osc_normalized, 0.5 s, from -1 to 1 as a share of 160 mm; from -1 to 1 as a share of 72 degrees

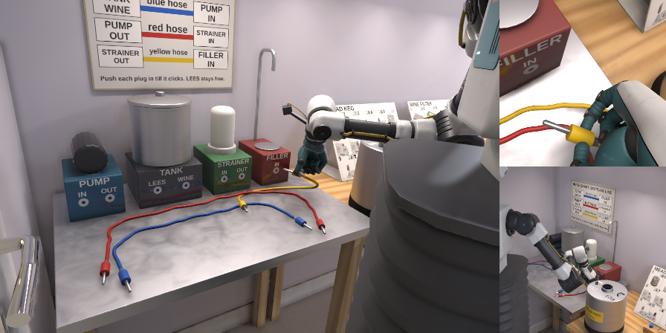R 340 -448 67, 27 29 -92, -17 -93 -34, 3, tips 16 34 106, 19 59 108, 6 45 63, -10 43 56, -22 42 51. Base. Camera 188 446 433, 30 -88 -35, -94 -34 6

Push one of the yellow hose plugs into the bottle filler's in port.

[0.074, -0.041, -0.117, -0.044, 0.030, -0.353, 1.00, 0.000, 0.000, 0.000, 0.000, 0.000, 0.000, 0.000, 0.000, 0.000, 0.000, 0.000, 0.000, 0.000, 0.000, 0.000, 0.000, 0.000, 0.000]
